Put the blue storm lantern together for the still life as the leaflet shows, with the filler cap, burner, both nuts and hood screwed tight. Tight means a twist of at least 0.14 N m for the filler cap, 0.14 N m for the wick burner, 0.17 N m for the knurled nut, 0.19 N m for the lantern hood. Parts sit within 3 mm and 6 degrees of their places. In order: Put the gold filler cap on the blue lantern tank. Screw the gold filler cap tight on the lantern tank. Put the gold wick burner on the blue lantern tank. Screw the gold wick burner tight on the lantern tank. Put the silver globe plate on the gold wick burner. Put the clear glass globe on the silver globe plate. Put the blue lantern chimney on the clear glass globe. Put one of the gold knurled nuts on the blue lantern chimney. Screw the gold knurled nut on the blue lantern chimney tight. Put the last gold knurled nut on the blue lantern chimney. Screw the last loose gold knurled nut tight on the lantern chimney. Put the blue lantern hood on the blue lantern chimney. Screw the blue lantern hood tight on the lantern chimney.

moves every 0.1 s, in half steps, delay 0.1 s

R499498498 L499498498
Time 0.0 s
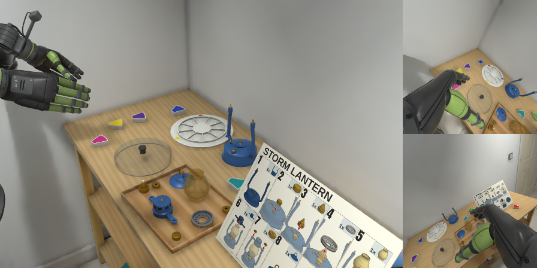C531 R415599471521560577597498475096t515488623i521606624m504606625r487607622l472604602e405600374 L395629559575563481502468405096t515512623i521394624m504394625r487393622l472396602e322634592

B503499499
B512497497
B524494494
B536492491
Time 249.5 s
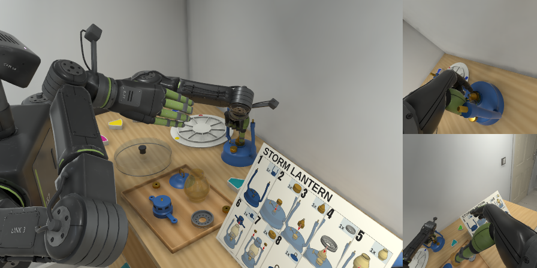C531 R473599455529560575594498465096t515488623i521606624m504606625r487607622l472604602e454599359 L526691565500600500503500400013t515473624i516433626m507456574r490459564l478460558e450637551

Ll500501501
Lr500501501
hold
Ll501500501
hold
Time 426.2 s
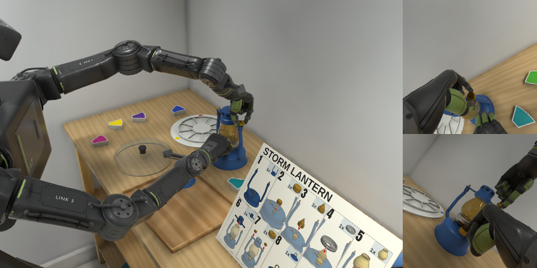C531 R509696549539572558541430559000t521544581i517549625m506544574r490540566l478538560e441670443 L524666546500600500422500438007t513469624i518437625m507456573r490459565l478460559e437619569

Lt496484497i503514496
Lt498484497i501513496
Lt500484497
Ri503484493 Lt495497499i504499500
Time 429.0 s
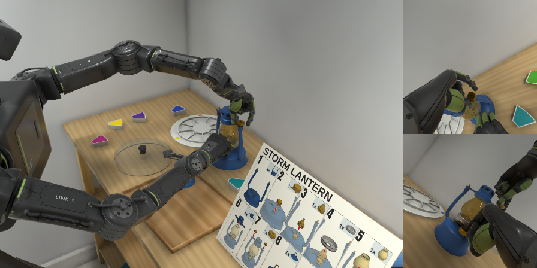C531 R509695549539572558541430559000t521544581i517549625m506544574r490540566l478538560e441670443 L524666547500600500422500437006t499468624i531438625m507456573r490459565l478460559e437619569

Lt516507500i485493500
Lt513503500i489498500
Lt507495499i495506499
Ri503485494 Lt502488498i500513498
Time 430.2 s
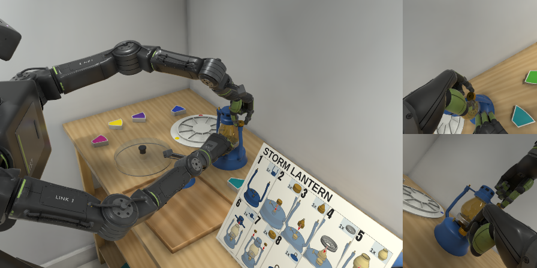C531 R509695548540572557541430559000t521544581i521548625m506544574r490540566l478538560e441670443 L524666546500600500422500438006t511469624i522439625m507456573r490459565l478460559e437619569

Ri497486494 Lt499484497i501512496
Lt501484497
Ri497485493 Lt495498499i505497501
Lt493501500i505494502
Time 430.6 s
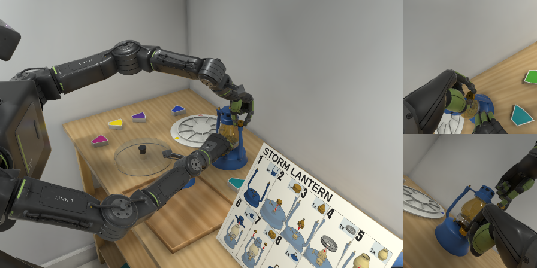C531 R509695549539572558541430559000t521544581i517549625m506544574r490540566l478538560e441670443 L523666546500600500422500438000t505465624i527445624m507456573r490459565l478460559e437619569

Lt494502499i505493501
Lt500504500i499493501
L500500500t509507500i491492500
Lt515508500i485493500
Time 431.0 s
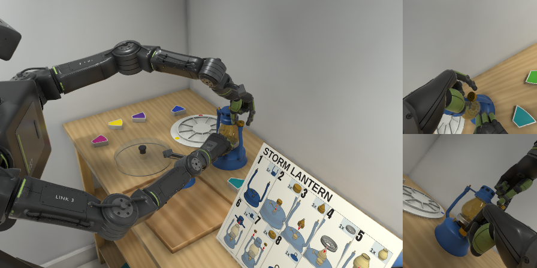C531 R509695549539572558541430559000t521544581i517548625m506544574r490540566l478538560e441670443 L524666547500600500422500437007t500469624i530437625m507456573r490459565l478460559e437619569

Lt515505500i487495500
Lt509498499i493502499
Lt504490498i499510498
Lt501485497i501516497
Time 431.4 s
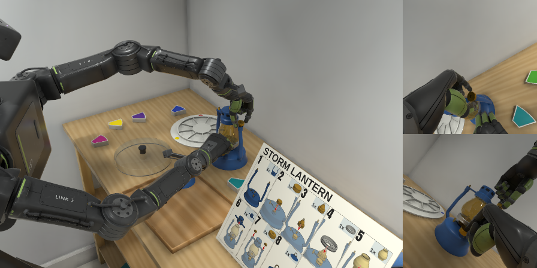C531 R509695549539572558541430559000t521544581i517548625m506544574r490540566l478538560e441670443 L524666547500600500422500437013t516473624i515433625m507456573r490459565l478460559e437619569

Lt498487497i502514497
Lt497488497
Ri504485494 Lt497488497
Lt496487496i503513496
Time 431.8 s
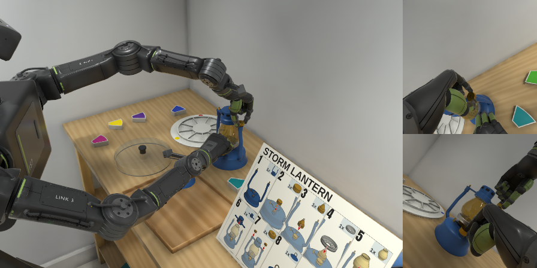C531 R509695549539572558541430559000t521544581i517548625m506544574r490540566l478538560e441670443 L524666547500600500422500438008t515469624i516437625m507456573r490459565l478460559e437619569

Lt496486497i505513496
Ri503487494 Lt496485497i505514496
Lt497484497i504514496
Lt498483497i501513496
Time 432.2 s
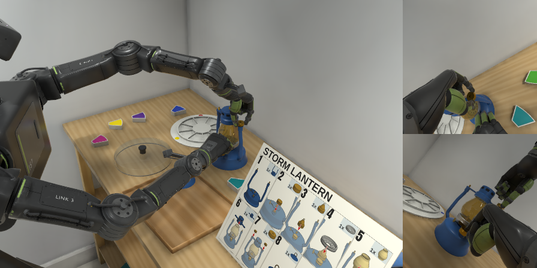C531 R509695549539572558541430559000t521544581i517547624m506544574r490540566l478538560e441670443 L524666546500600500422500438006t509468624i523440625m507456573r490459565l478460559e437619569

Li500513497
Lt495497500i504499501
Lt494500500i505496501
Lt494501499i505494500
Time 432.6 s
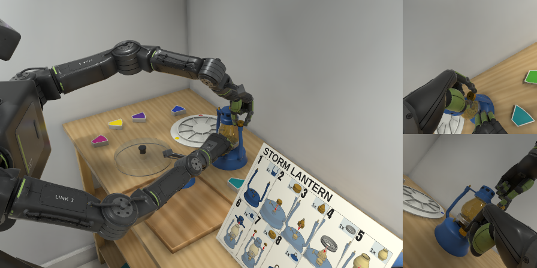C531 R509695549539572558541430559000t521544581i517547624m506544574r490540566l478538560e441670444 L524666546500600500422500438002t503466625i528443625m507456573r490459565l478460559e437619568

Lt498503499i501494500
Lt506506499i494493500
Lt513508500i487492500
Lt516506500i485494500
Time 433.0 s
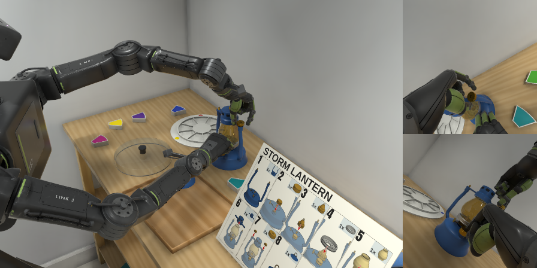C531 R509695549539572558541430559000t521544581i517546624m506544574r490540566l478538560e441670444 L524666547500600500422500437010t503470624i527435625m507456573r490459565l478460559e437619569

Lt511501500i490500500
Lt506493499i497507499
Ri502489495 Lt502487497i501514497
Lt501485497i502515497
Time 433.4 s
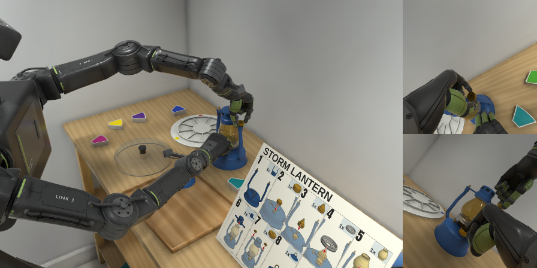C531 R509695549539572558541430559000t521544581i517546624m506544574r490540566l478538560e441670444 L524666547500600500422500437011t516471624i515435625m507456573r490459565l478460559e437619569

Ri502490495 Lt498488497i502513497
Ri499490495 Lt497488497
Lt497487496i504513496
Ri498491495 Lt496486497i504513496
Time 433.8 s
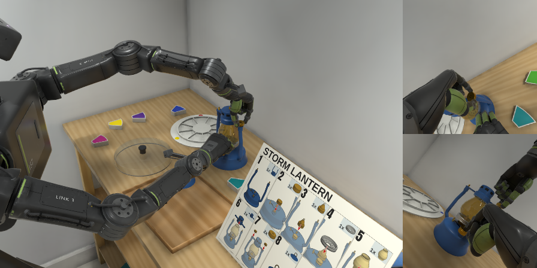C531 R509695549539572558541430559000t521544581i518548625m506544574r490540566l478538560e441670443 L524666547500600500422500438009t515470624i516436625m507456573r490459565l478460559e437619569

Lt496485497i504514496
Ri500492496 Lt496484497i503514496
Ri502487495 Lt498484497i503514496
Ri502486495 Lt499484497i501514496
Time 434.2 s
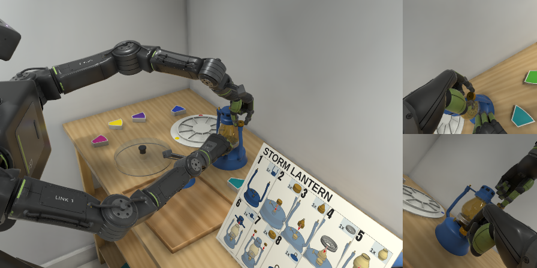C531 R509696549539572558541430559000t521544581i517551625m506544574r490540566l478538560e441670443 L524666546500600500422500438005t508468624i523440625m507456573r490459565l478460559e437619568

Lt501484497
Ri503485494 Lt494498499i504498500
R504532495i503486494 Lt493501499i506495501
Ri503485494 Lt495502499i505494501
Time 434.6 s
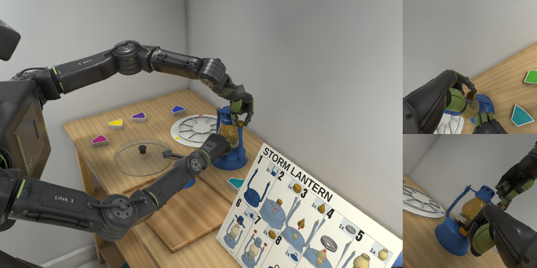C531 R509696549539572558541430559000t521544581i517550625m506544574r490540566l478538560e441670443 L524666546500600500422500438001t502466624i528443624m507456573r490459565l478460559e437619568

R504532495 Lt502506500i498492501
Lt511508500i490492500
Lt516507500i485493500
Ri503486494 Lt514503500i488497500
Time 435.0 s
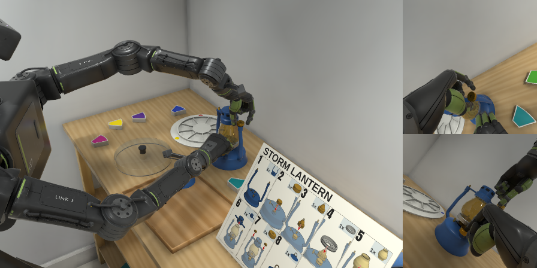C531 R509695549539572558540430559000t521544581i517548625m506544574r490540566l478538560e441670443 L524666547500600500422500437013t506472624i524433626m507456573r490459565l478460559e437619569

Lt508497499i494504499
Lt503489498i500512498
R502532494 Lt501485497i502515497
Lt497487497i502514497
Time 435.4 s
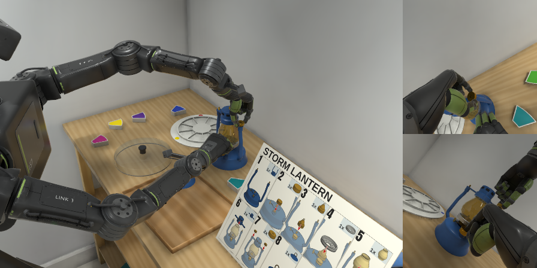C531 R509696549539572558540430559000t521544581i517549625m506544574r490540566l478538560e441670443 L524666547500600500422500437009t517470623i516435625m507456573r490459565l478460559e437619569

hold
Ri504485493 Lt497488497i503513496
Lt497487497i504513496
Lt496486497i504513496
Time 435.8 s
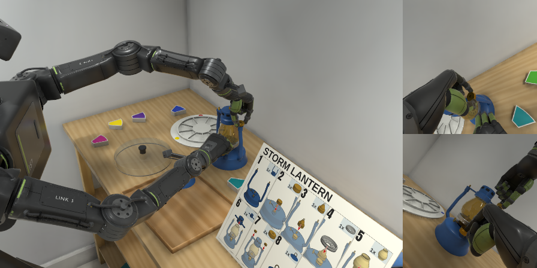C531 R509696549539572558541430559000t521544581i517549625m506544574r490540566l478538560e441670443 L524666546500600500422500438008t515469624i517437625m507456573r490459565l478460559e437619569

Ri504484493 Lt496485497i504513496
Lt497484497i503514496
Lt498484497
Lt500484497i500512497
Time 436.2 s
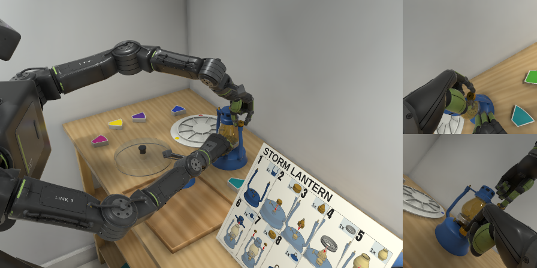C531 R509696549539572558541430559000t521544581i517549625m506544574r490540566l478538560e441670443 L524666546500600500422500438003t508467625i525442625m507456573r490459565l478460559e437619568

Ri504483493 Lt494497499i504499500
Lt493500499i505496500
Lt494501499i505494501
Lt499504500i500493501
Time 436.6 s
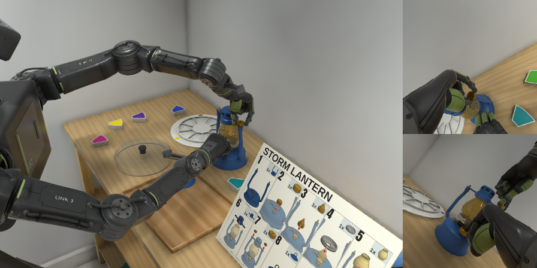C531 R509695549539572558540430559000t521544581i517548625m506544574r490540566l478538560e441670443 L524666547500600500422500437003t499467624i531440625m507456573r490459565l478460559e437619569

L500500500t507507500i493492500
Lt514508500i486492500
R502532494 Lt516506500i486495500
Lt510500499i491501500
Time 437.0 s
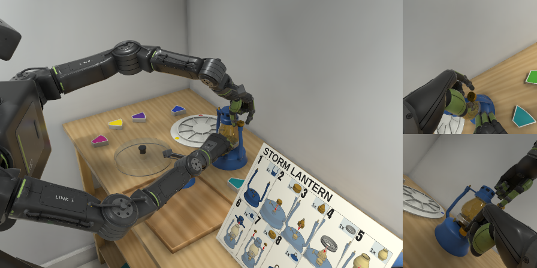C531 R509695549539572558541430559000t521544581i517548624m506544574r490540566l478538560e441670443 L524666547500600500422500437015t509473624i521432625m507456573r490459565l478460559e437619569

Lt505492498i498509498
Lt501485497i501515497
Ri503486494 Lt498486497i502514497
Li502513497
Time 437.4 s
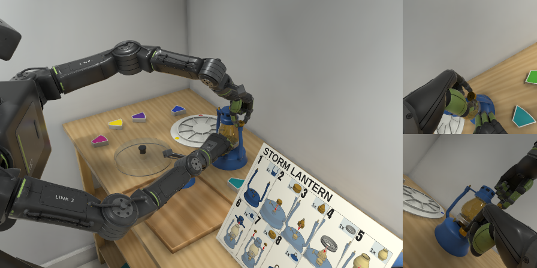C531 R509695549539572558541430559000t521544581i517548624m506544574r490540566l478538560e441670444 L524666547500600500422500437009t516470623i515436625m507456573r490459565l478460559e437619569

Lt497488497i503513496
Lt497487497i504513496
Ri503487494 Lt496486497i504514496
Lt496485497i504514496
Lt496484497i503514496
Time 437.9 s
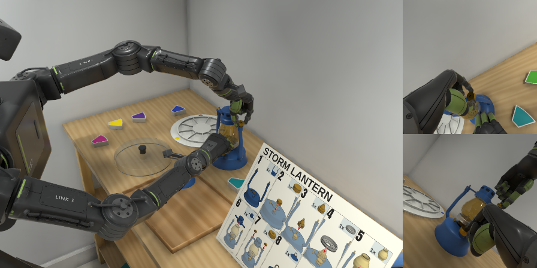C531 R509695549539572558541430559000t521544581i517548624m506544574r490540566l478538560e441670443 L524666546500600500422500438007t513469624i519437625m507456573r490459565l478460559e437619569

R503532492 Lt498484497i503514496
Lt500483497i501513496
Lt495497499i504500500
Lt494499499i504497501
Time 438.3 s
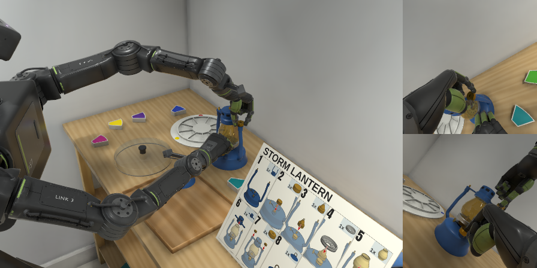C531 R509695549539572558541430559000t521544581i517547624m506544574r490540566l478538560e441670444 L524666546500600500422500438002t506466625i526444624m507456573r490459565l478460559e437619568

Ri502488495 Lt493501499i505495501
Lt497502500i503495501
Lt504506500i496493500
Ri498488494 Lt512508500i488492500
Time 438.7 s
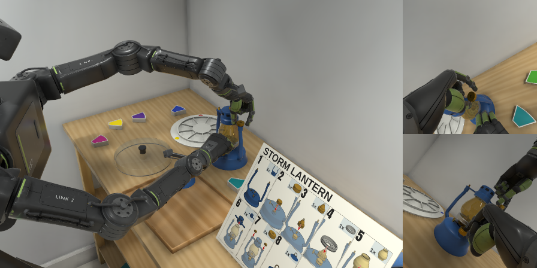C531 R510695549539572557541430559000t521544581i523547624m506544574r490540566l478538560e441670443 L524666547500600500422500437006t499468624i531438625m507456573r490459565l478460559e437619569

R495532496i496489495 Lt516507500i485494500
Ri498489495 Lt513502500i489498500
Ri498490495 Lt507495499i496505499
R496532499i494491496 Lt502487498i500513498
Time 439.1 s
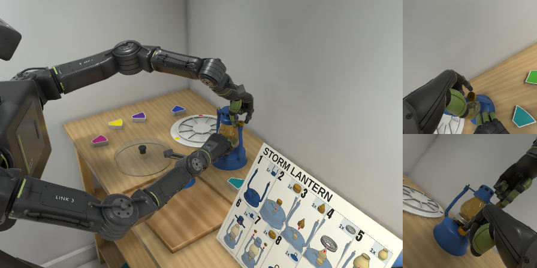C531 R510695548540572557541430559000t521544581i524547624m506544574r490540566l478538560e441670443 L524666547500600500422500437016t515475624i516431625m507456573r490459565l478460559e437619569

Ri496491495 Lt501485497i502515497
Ri502489495 Lt497488497i502513497
Li502513496
Ri502487494 Lt496488496i503513496
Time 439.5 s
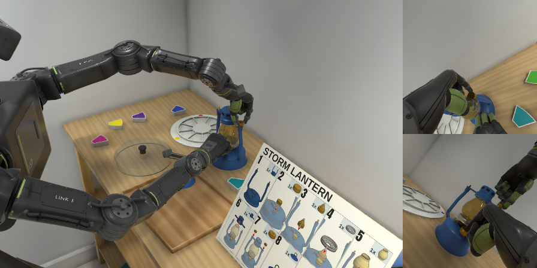C531 R509696549539572558541430559000t521544581i517549625m506544574r490540566l478538560e441670443 L524666547500600500422500438008t516469624i516436625m507456573r490459565l478460559e437619569

Lt496487497i504513496
Lt495486497i504514496
Lt496485497i503514496
Lt497484497i502514496
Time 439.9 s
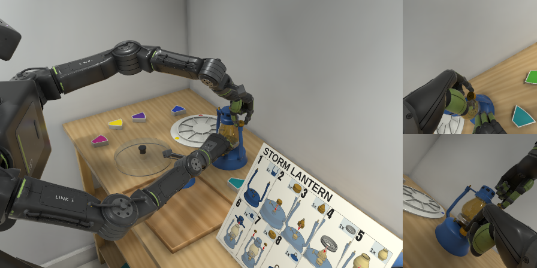C531 R509696549539572558541430559000t521544581i517550625m506544574r490540566l478538560e441670444 L524666546500600500422500437007t512468624i521438625m507456573r490459565l478460559e437619569

R503530492 Lt499484497i501514496
Ri503486494 Lt500484497i500513496
Lt502490498i500508498
Ri503485494 Lt497496499i502500500
